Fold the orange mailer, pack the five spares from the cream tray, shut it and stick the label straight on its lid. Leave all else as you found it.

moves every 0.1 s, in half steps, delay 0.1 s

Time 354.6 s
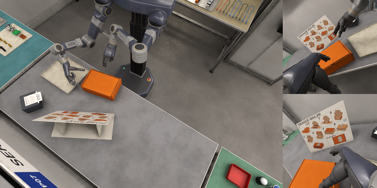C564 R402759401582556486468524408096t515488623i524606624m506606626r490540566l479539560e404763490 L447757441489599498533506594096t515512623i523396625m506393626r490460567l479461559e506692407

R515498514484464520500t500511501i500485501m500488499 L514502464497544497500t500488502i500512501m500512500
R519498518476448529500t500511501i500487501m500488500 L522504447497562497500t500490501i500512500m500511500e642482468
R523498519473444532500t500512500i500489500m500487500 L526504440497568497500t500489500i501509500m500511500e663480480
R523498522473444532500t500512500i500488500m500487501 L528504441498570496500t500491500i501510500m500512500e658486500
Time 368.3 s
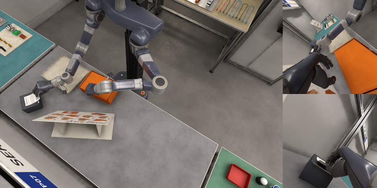C564 R329770372433567468440425472000t515541623i524553625m506553624r490540564l479539558e391765474 L432755370495600502592505462030t515476624i524431625m506431626r490460566l479461559e535709363

R550420525t501510497i498495498m499495498l501500498
R562432533t501511496i498494498r500500497l501500498
R562448544500498500500t501512496m499494497l500501498
R553460558500494500500
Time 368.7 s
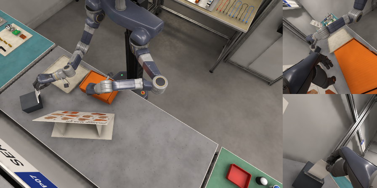C564 R341754378433567468440425471000t515542624i523553625m506553625r490540561l479539555e395768477 L432755370495600502592505462030t515476624i524431625m506431626r490460566l479461559e535709363

R531472575500488500500t502511496r500501497l500500498
R508482592500482500500l500501498
R494486604500478500500
R491488606500478500500
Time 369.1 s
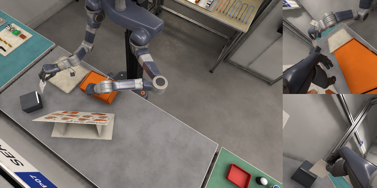C564 R346748395437567461443426465000t515542624i523553625m506553625r490541558l478540553e403776494 L432755370495600502592505462030t515476624i524431625m506431626r490460566l479461559e535709363

R492490605500478500500r500501499l500501499
R492488602500478500500
R494488598500478500500
R495488594500480500500r499501499l500500499
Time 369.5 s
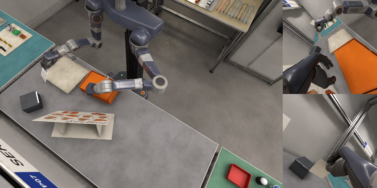C564 R345746417444567451450426456000t515542624i523553625m506553625r490542557l478542552e420780506 L432755370495600502592505462030t515476624i524431625m506431626r490460566l479461559e535709363

R494488582500482500500
R497492547501488501500
R501498514
hold
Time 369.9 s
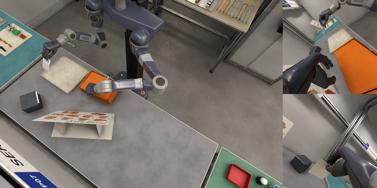C564 R344743430449566445455425451000t515542624i523553625m506553625r490542556l478542551e426781507 L432755370495600502592505462030t515476624i524431625m506431626r490460566l479461559e535709363

hold
hold
hold
R502500504
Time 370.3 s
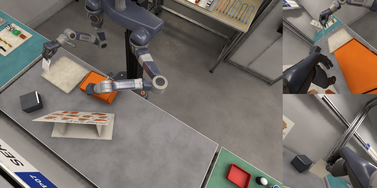C564 R344744430449567445455426450000t515542624i523553625m506553625r489542556l478542551e426781507 L432755370495600502592505462030t515476624i524431625m506431626r490460566l479461559e535709363

hold
Rt501511496m500493497r500501500
hold
hold
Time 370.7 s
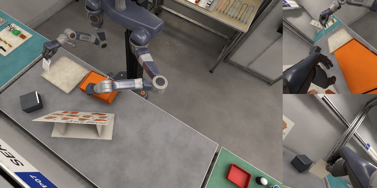C564 R344744430450567445455426450000t515542624i523553625m506553625r490543556l478542551e426781506 L432755370495600502592505462030t515476624i524431625m506431626r490460566l479461559e535709363

B499500501
B491498509
B477495523
R506496508 B463492537
